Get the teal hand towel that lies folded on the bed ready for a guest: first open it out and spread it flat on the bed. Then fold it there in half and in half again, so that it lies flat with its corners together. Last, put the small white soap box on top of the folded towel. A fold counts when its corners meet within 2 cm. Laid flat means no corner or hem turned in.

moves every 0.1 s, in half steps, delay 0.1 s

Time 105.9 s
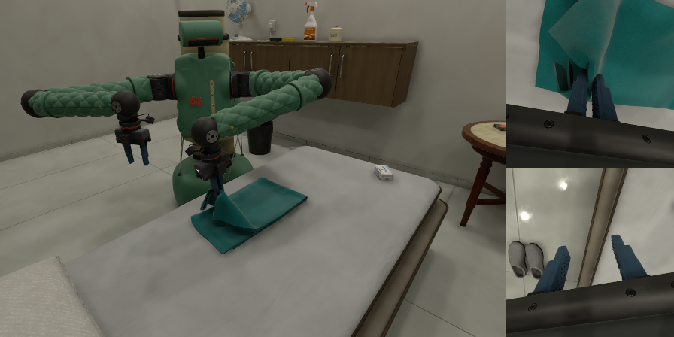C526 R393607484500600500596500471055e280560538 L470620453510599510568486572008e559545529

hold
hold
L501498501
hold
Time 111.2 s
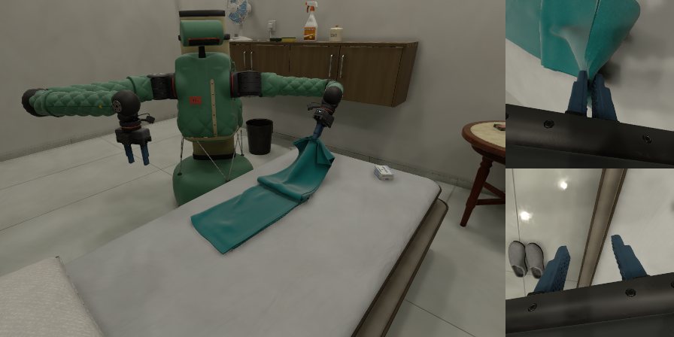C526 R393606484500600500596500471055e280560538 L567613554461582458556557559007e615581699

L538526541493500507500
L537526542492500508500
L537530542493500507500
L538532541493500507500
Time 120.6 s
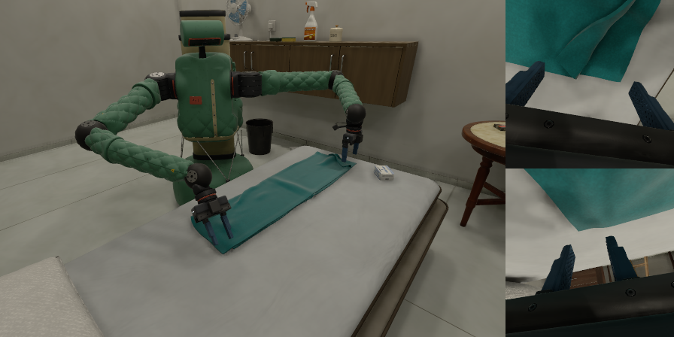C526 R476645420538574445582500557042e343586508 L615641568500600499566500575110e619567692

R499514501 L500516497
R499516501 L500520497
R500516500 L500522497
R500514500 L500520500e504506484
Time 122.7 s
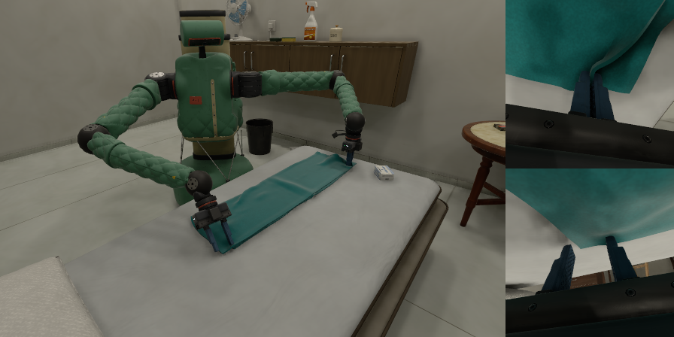C526 R476651420539574445582500557042e344590508 L615650566500600499566500575003e620567689

L499496501
hold
hold
R499502501500500500497
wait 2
R499500501500500503497
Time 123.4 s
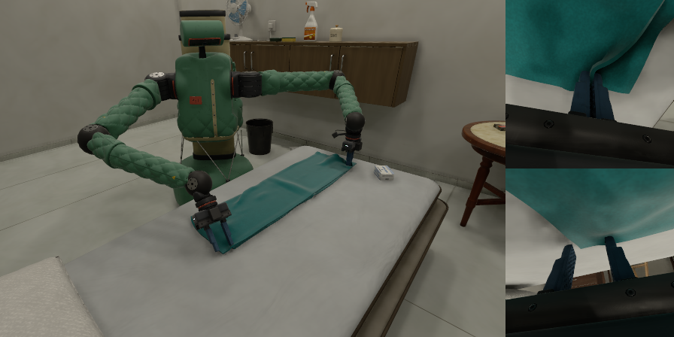C526 R476651420539574445582499558039e344591508 L615650567500600499566500575003e620567690

hold
R499500501499500501497
hold
R497500500500500500497
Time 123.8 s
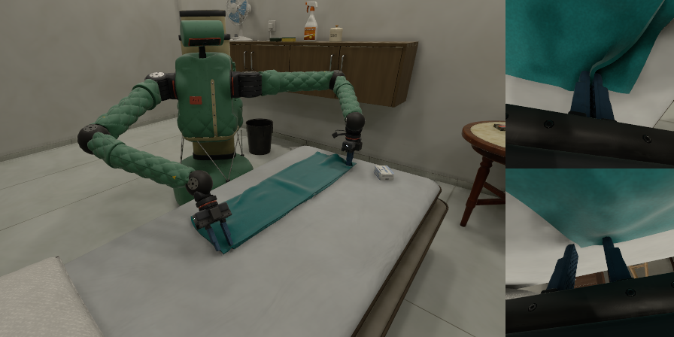C526 R476651421539574445582500558034e344590508 L615650567500600499566500575003e620567690

hold
R497500500500500503497
hold
R497500500500500500497
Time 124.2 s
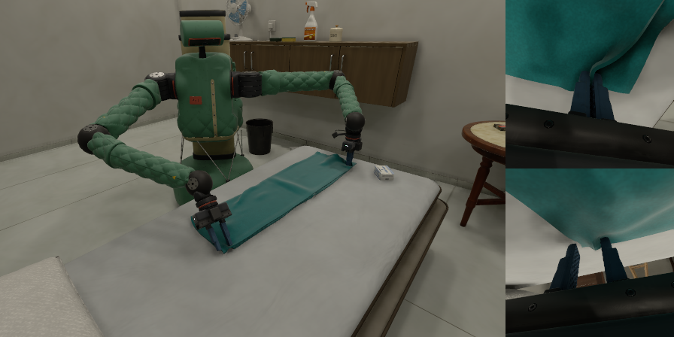C526 R476651421539574445582500558029e344590508 L615650567500600499566500575003e620567690

hold
R497500500499500501497
hold
R497500500500502503497
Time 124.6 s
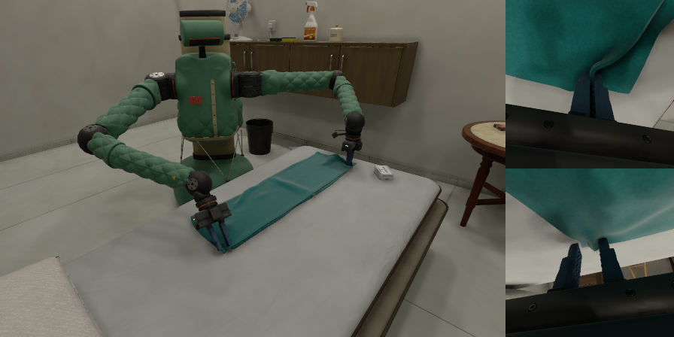C526 R476651421539574445582500558024e344591508 L615650566500600499566500575003e620567690

hold
R499500499500500500497
hold
R497500500500500500497
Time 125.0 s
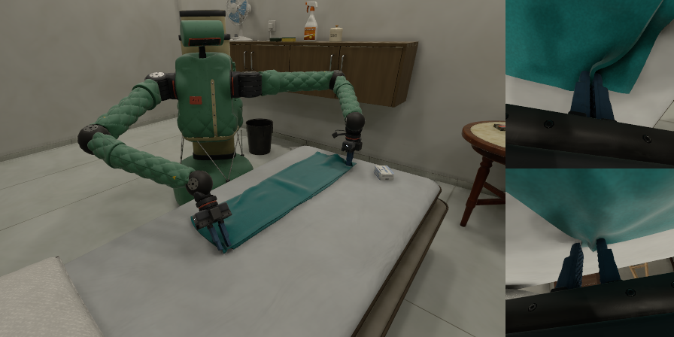C526 R476651420539574445582500558020e344591508 L615650566500600499566500575003e620567690

hold
R497500500499500501497
hold
R497500500500500503497
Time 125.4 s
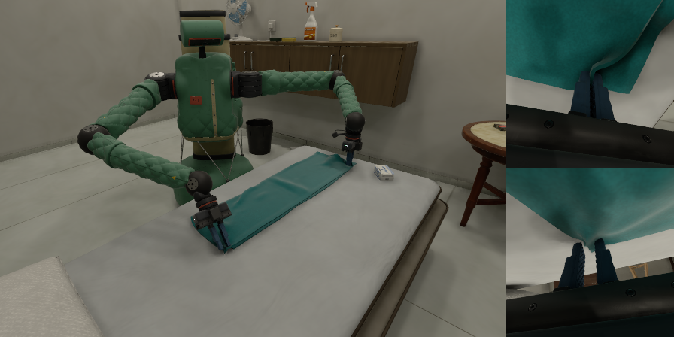C526 R476651421539574445582500558015e344591508 L615650567500600499566500575003e620567690

Re513496496
R497500500500500500497
hold
R497500500500502500497
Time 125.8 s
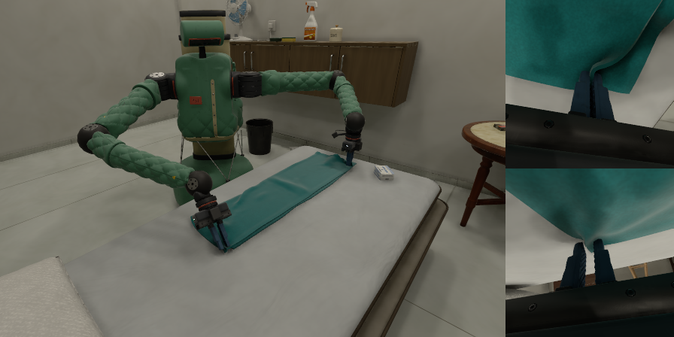C526 R476651420539574445581500558013e344590508 L615650566500600499566500575003e620567690

hold
hold
R500500500500500503495
R500500500500500503495
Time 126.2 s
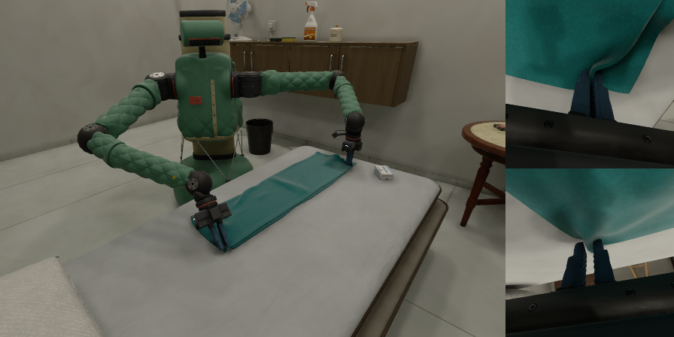C526 R476651420539574445582500557008e344590508 L615650567500600499566500575003e620567690

R497504500500500500500
R497502500
hold
R499502499501500501490
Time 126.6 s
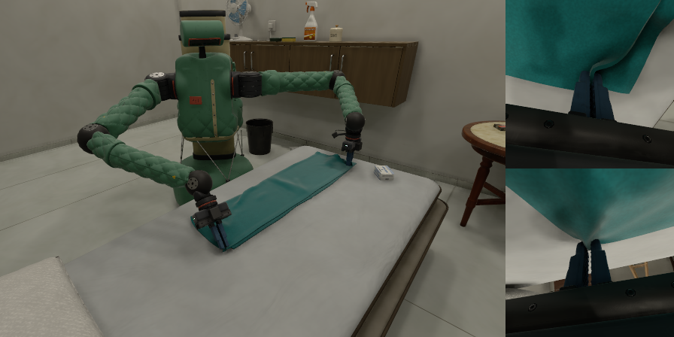C526 R476650420539574445582500558006e344590508 L615650566500600499566500575003e620567690

hold
hold
R499502501
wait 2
R499494501 L499488501
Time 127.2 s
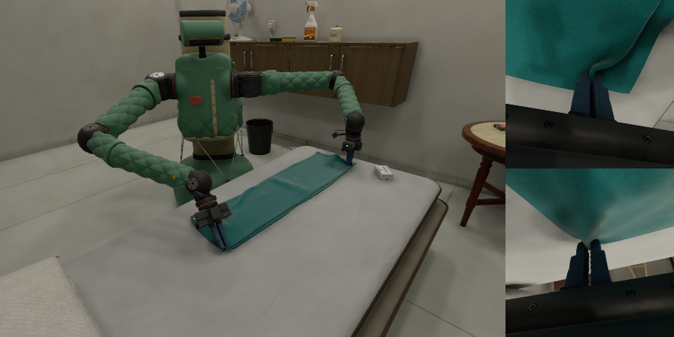C526 R476650420539574445582500558005e344590508 L615650566500600499566500575003e620567690

R499484504 L499476501
R497468506 L494466503
R496456507 L489460506
R490452510e490476499 L484452507497500503500
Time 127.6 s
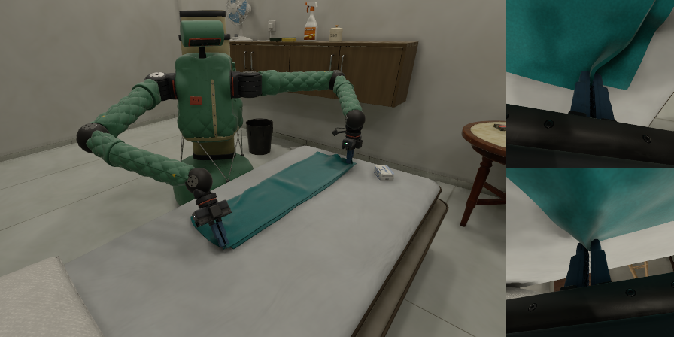C526 R476648421538574445582500558005e343588508 L614646567500600499566500575003e619567691

R486450511e487474499 L482448507494500506500e494510517
R483448511e482476501 L479450507493500507500
R480452514e482480501 L477454508492500508500
R476456513e480484503 L476458510492500508500
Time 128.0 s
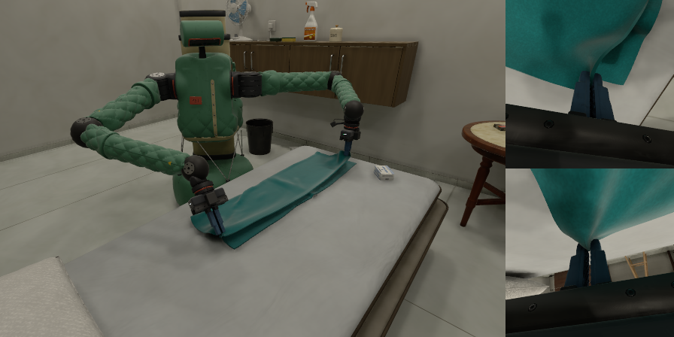C526 R473637423539574445582500558005e339583508 L610636568497600496566505575003e617568695

R477462511e479484504 L476462510492500506500
R480472508 L479470507494500506500
R484480507 L484480507496500504500
R492488503 L492490503
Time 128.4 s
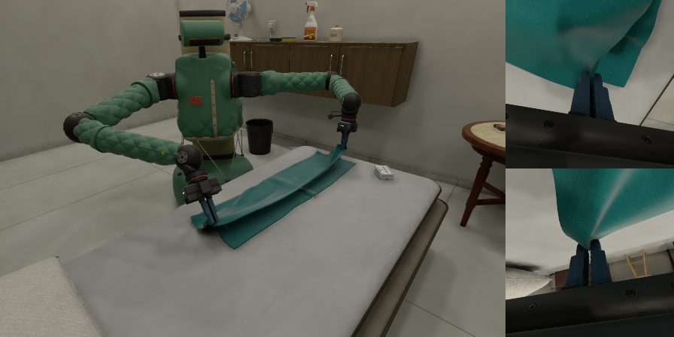C526 R468630426538574445582500558005e333578509 L606629570492599490566513574003e615570701

L496494501
R499498501
hold
R499496501
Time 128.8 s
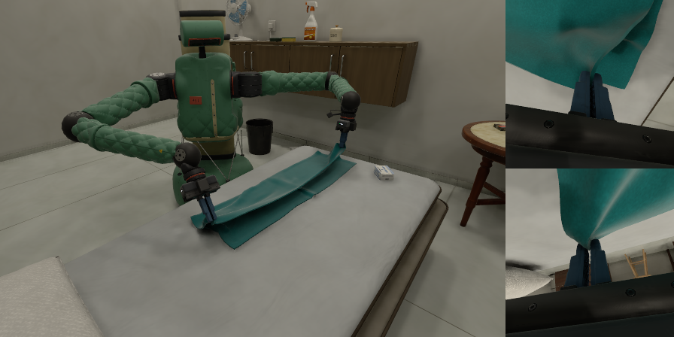C526 R467629426538575446582500558005e332578509 L605628570491599489566514574003e615570702

hold
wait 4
R497492503 L497494503
R493488504499500499500 L494488506
R490482507 L489484508
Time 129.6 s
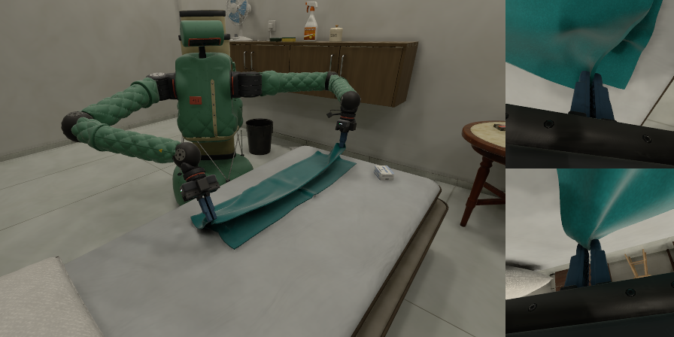C526 R467629426538574445582500558005e332578509 L604628570491599489566514574003e615570702

R487480510497498500500 L486480511499500501500
R486474511497498500500 L483476514
R482468513499498499500 L482470516499500501500
R479462518497498497500 L477466517499500501500e494510511
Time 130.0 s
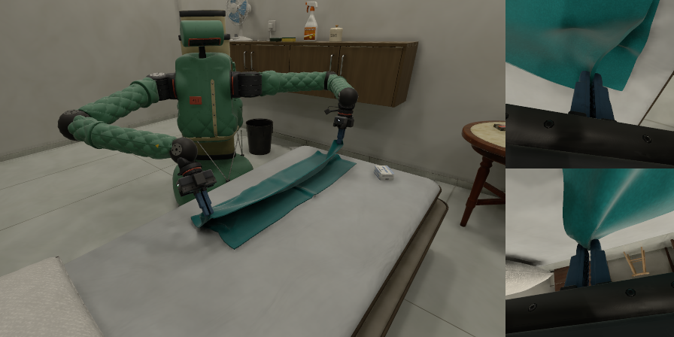C526 R465624428540573445581500558005e328576510 L601623573491599488566515574003e613570704

R475460520 L476464518499500501500
R472456520497498497500 L475460520499500501500
R470454518 L473458521499500501500
R470454516497498497500e469482511 L470456518497500503500
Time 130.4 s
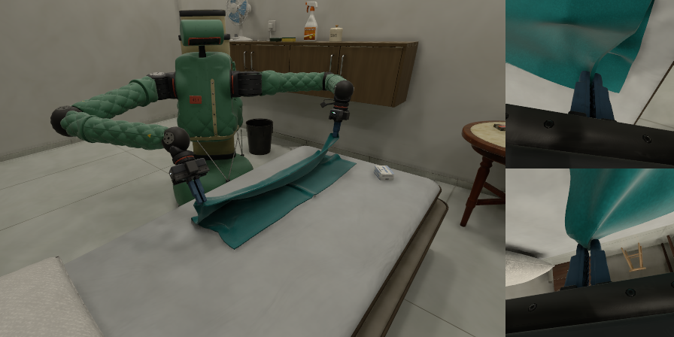C526 R459615432542571444580500559005e321573513 L596616577490599487566516574003e611571708

R473454516497496497500e473478510 L470456518
R472454517496496499500e472478511 L472456520
R472454517 L475454517499500501500
R470454516497498497500 L473456513497500503500
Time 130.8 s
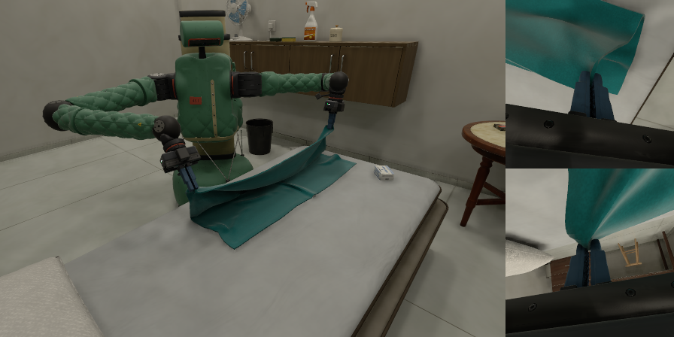C526 R453606436544569443579500561005e313568516 L590607581489598486565518574003e610573711

R470452516 L473456513
R469452514497498497500 L470456513497500503500
R473450516497496497500 L469454514
R470454516497496497500 L470452513e506504489
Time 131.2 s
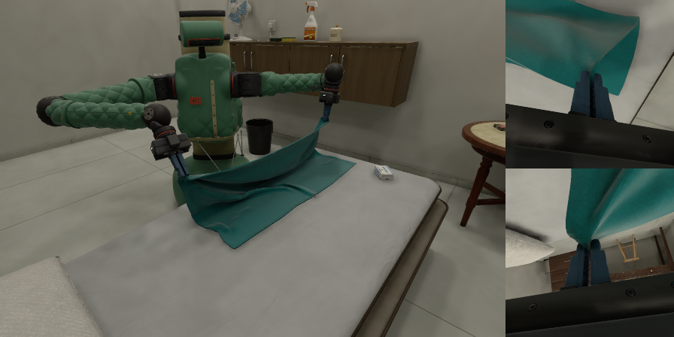C526 R447596439546567442578500562005e306565519 L584597583487598484565520573003e609573712

R472454517 L470452510500500503500e508504483
R467452516496498499500 L470454507499500504500e508500483
R467452516496496499500 L470456507497500503500e508500483
R465452513497496497500 L470454507e511502480
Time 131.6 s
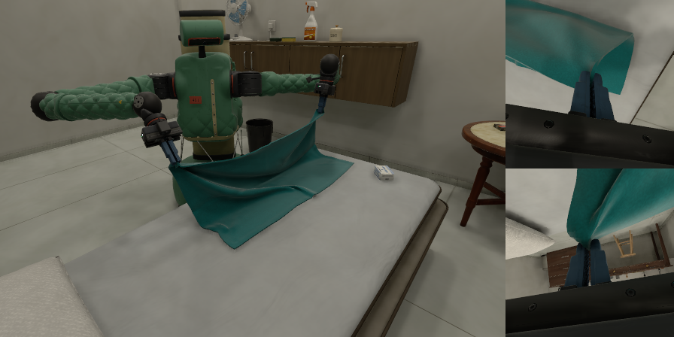C526 R441587442548566442577500564005e299561523 L578589585486598483564522573003e610574711

R466452508497498497500 L470454507499500501500
R466452508497498497500 L470454507
R466454508e476480518 L469454508497500503500
R466454506497498497500 L469454508
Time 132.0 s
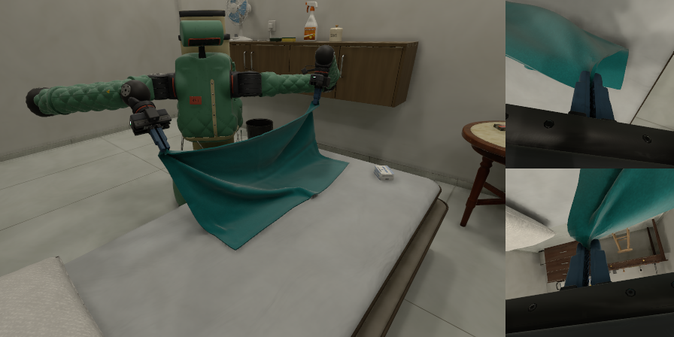C526 R433576445551563441576500565005e292558528 L571578586485597482564523573003e612574707

R467452507497496497500 L470454507
R469456508497496497500 L472454506500502503500
R469454508 L469452506499502504500e516494467
R470452510497498497500 L472452508497500503500e514498466
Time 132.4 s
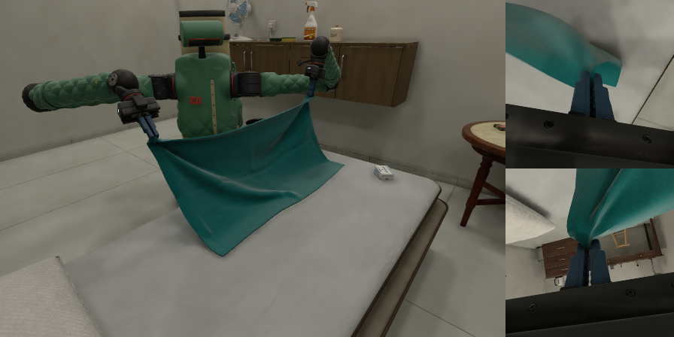C526 R426567446553561441574500567005e286554533 L565569588483597481564525572003e614573703

R467450510497498497500 L472452508e517496463
R466452511497498497500 L470452507499500501500
R466452511497496497500 L473452504499500501500
R466450511 L472452506
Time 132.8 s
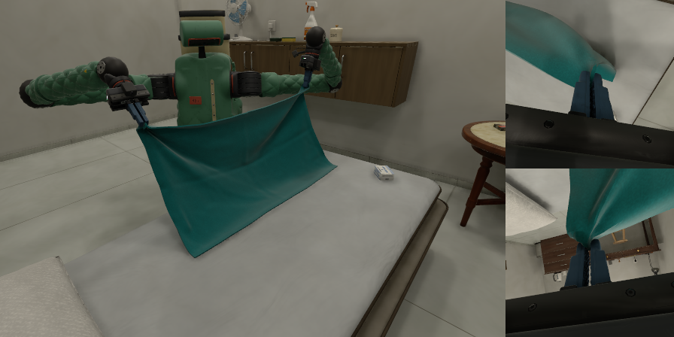C526 R420557448555559441574500568005e281551537 L559559589483596479564527572003e617572695

R469452511497498497500 L470452507499500501500
R467454513e480488520 L472454508
R466452514496498499500e482484521 L472454511499500501500e514488455
R466452514 L472456511e516490448
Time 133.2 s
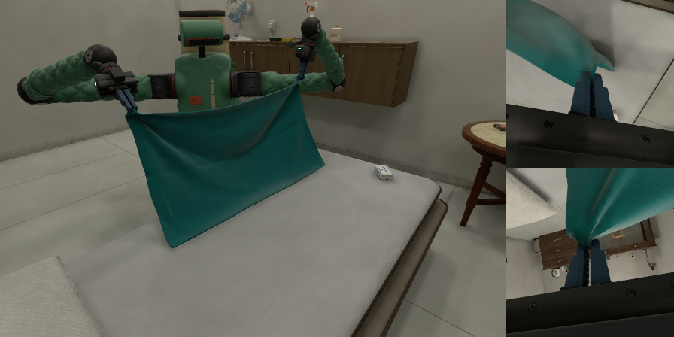C526 R413547450556557440573500569005e276549542 L553549590482596478564528572003e620569687

R466454514499498499500 L472456508500500503500
R469454514499498499500 L470454507
R467454516497498497500 L470452507499500501500
R470456516497498497500 L473454507
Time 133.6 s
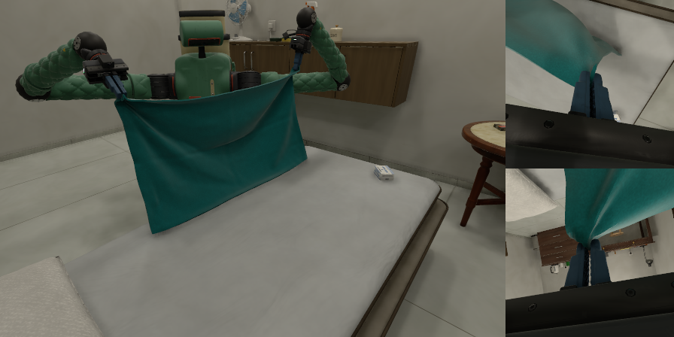C526 R406538453558556440572501570005e272546547 L547539592481596478563529572003e623566677

R473460516497498497500 L475460508499500501500
R476464513 L477464508
R477468511 L480464508
R480472508499498499500 L483470506
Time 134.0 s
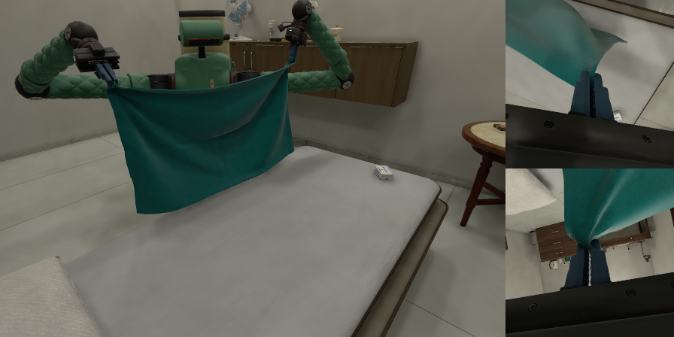C526 R400530456559554440571500570005e269545551 L542531593481595477563530572003e626562666

R483474506e494492508 L487476504
R486480506 L492482506499502501500
R490484507 L494488506
R493490504
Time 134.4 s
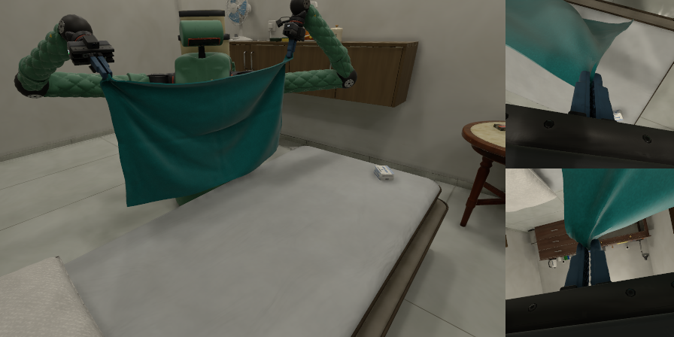C526 R398526457560553440571500571005e267544553 L540527594480595477563531571003e626559660

L497494500
hold
hold
hold
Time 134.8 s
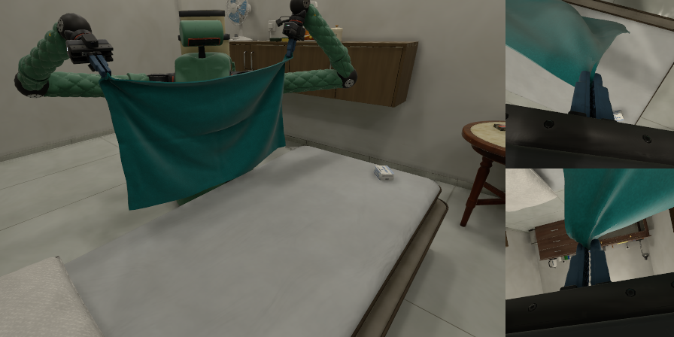C526 R397525457560553440571500571005e267543554 L539527594480595477563531571003e626559659

hold
L499498504
R500498503
hold
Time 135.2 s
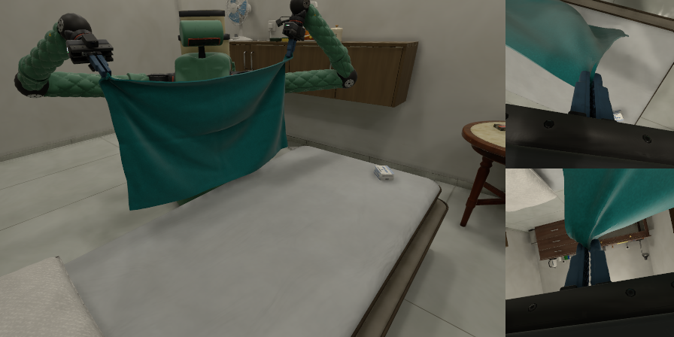C526 R397525457560553440571500571005e267543554 L540527594480595477563531571003e626559659

R497498503
hold
hold
hold
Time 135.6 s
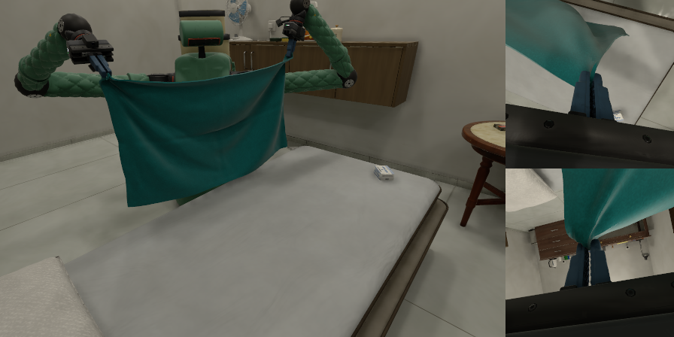C526 R397525457560553440571500571005e267544554 L539527594480595477563531571003e626559659

hold
hold
hold
hold
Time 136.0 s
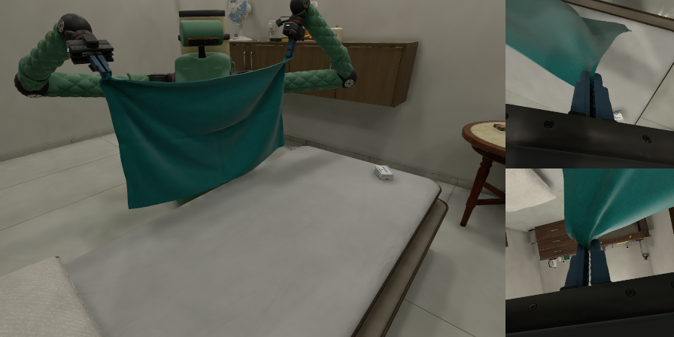C526 R397525457560553440571500571005e267544554 L540527594480595477563531571003e626559659

hold
hold
hold
hold
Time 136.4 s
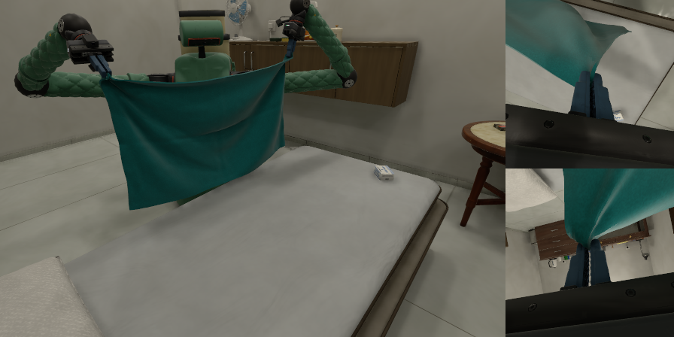C526 R397525457560553440571500571005e267544554 L540527594480595477563531571003e626559659

hold
hold
hold
hold
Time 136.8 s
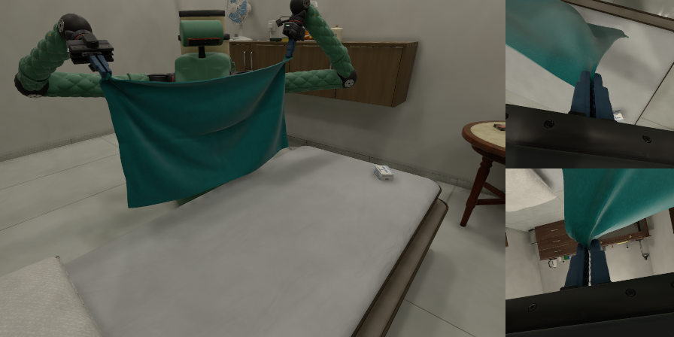C526 R397525457560553440571500571005e267544554 L540527594480595477563531571003e626559659

hold
hold
hold
hold
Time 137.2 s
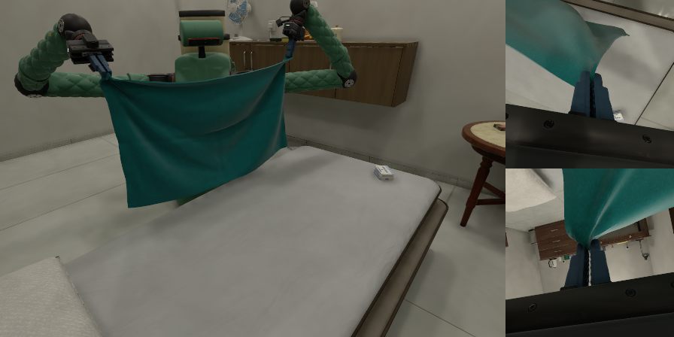C526 R397525457560553440571500571005e267544554 L540527594480595477563531571003e626559659

hold
hold
hold
hold
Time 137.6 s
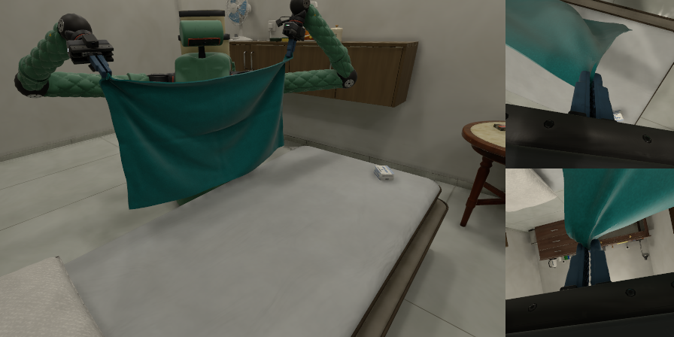C526 R397525457560553440571500571005e267544554 L540527594480595477563531571003e626559659

hold
hold
hold
hold
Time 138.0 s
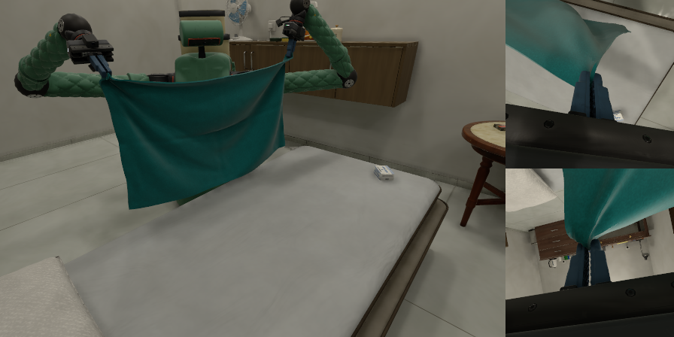C526 R397525457560553440571500571005e267544554 L540527594480595477563531571003e626559659

hold
hold
hold
hold
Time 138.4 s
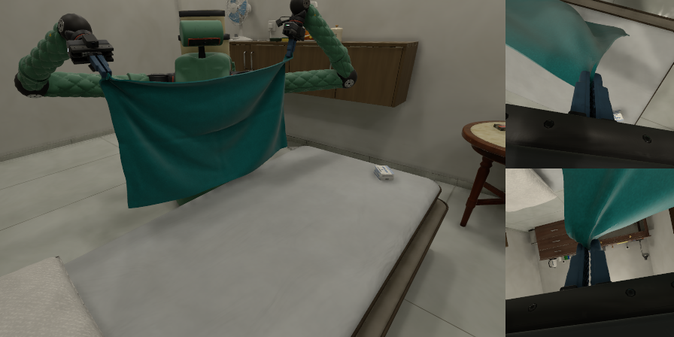C526 R397525457560553440571500571005e267544554 L540527594480595477563531571003e626559659

hold
hold
hold
hold
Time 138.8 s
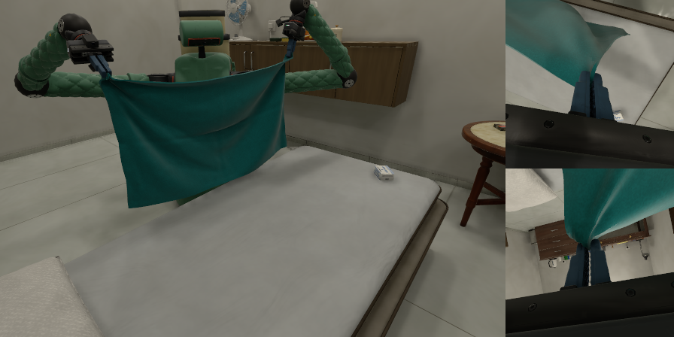C526 R397525457560553440571500571005e267544554 L540527594480595477563531571003e626559659

hold
hold
hold
hold
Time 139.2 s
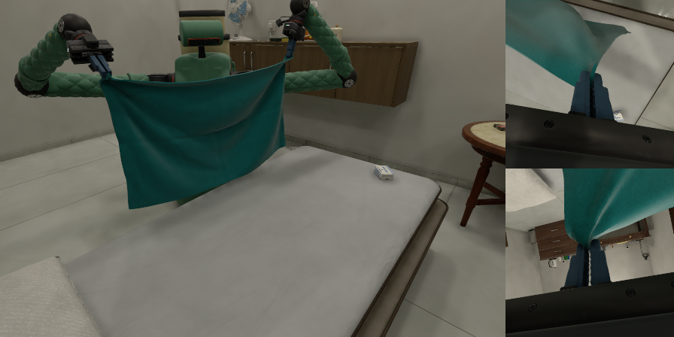C526 R397525457560553440571500571005e267544554 L540527594480595477563531571003e626559659

hold
R497502500 L497500503
R499506499 L499506501
R501512499 L499514501499502501500
R504518499 L500518500
R504526496500502500500 L503524500499502501500
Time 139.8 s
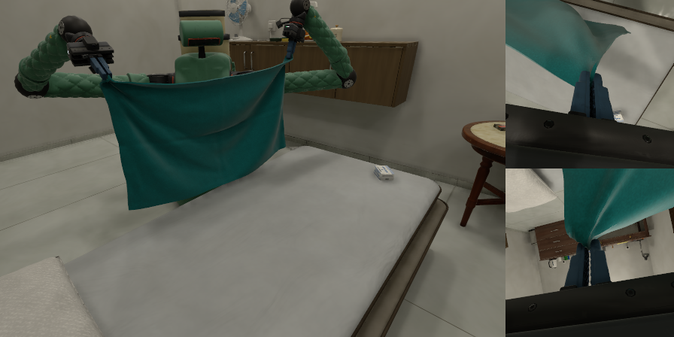C526 R397527457560553440571500571005e267544554 L539529594479595476564532570003e626560662

R506534492 L506528500499504501500e497518540
R508540489501502501500 L508536497497506503500e490520547
R513540487 L511540494496506501500e489524551
R517538483 L517538489
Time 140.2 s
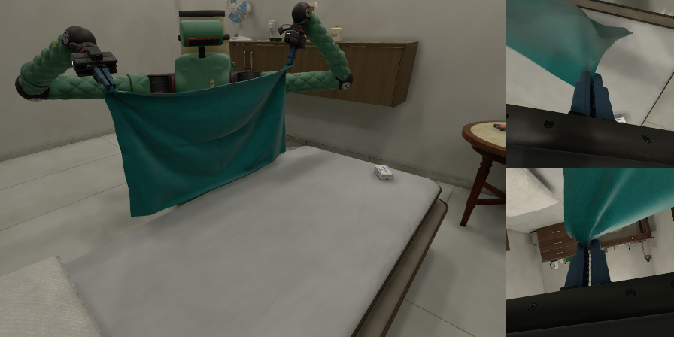C526 R399533455559554440571500570005e267547552 L541535594477594476565533569003e625564672

R521536479501502501500e516508479 L524532484
R527536473e523506472 L527530479
R530530470e525508469 L530528473e496508521
R530526467e530508467 L531526469
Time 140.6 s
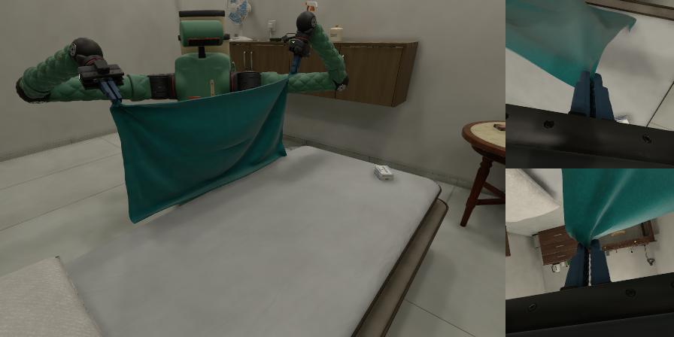C526 R404543450558555440572500569005e271549548 L546545590476594476566534567003e622567682

R531522466500502500500 L533522467
R528520469 L534520469
R530520470 L534522469
R531522472501502501500 L531524469
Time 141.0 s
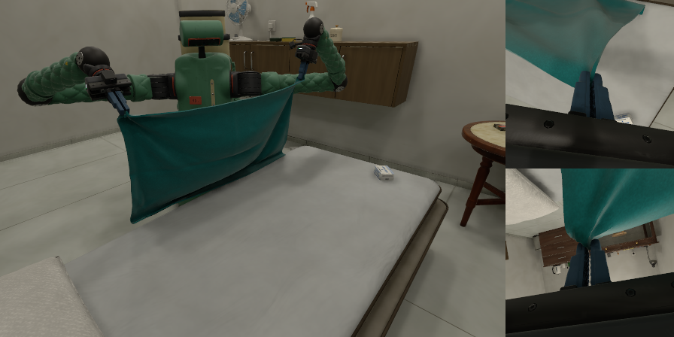C526 R411549443557555439573500568005e277550541 L553551582476594476566534567003e621568684

R531524472 L530526470
R530526470 L530526467
R527528470500502500500 L528526469
R527530470501502501500e534506472 L530528470
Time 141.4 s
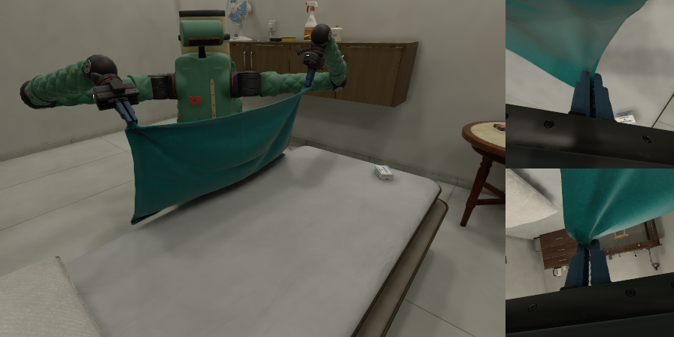C526 R418555436556556439573500568005e284552535 L560557575476594476566534567003e621568686

R530530470501502501500 L530530473
R528526472501502501500 L530530473e501504499
R528530472 L531530472
R528530469501502501500 L531528472
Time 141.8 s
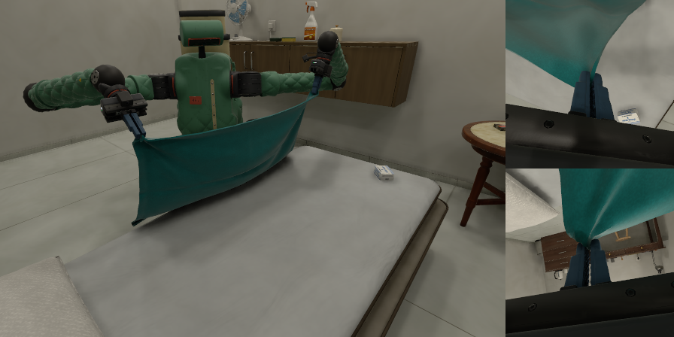C526 R425562429554558439574500567005e291554529 L567564569476594475566534567003e620568687

R530530467501504501500 L530528470
R530528470 L530528470
R528530469500502500500 L530532470
R528528469500502500500e542506475 L527530470
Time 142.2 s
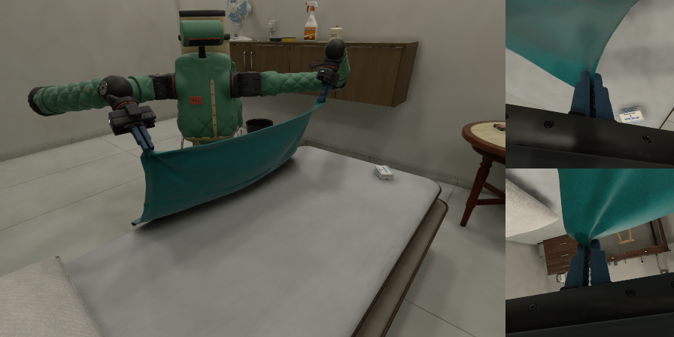C526 R432570422553559439576500565005e299556524 L574572562476594476566534567003e621567686

R527528467501502501500e541510476 L527530470
R527528470500502503500e541516476 L530528470
R527526470500504503500e545514475 L528526472e506496486
R528530472e547512476 L528530475
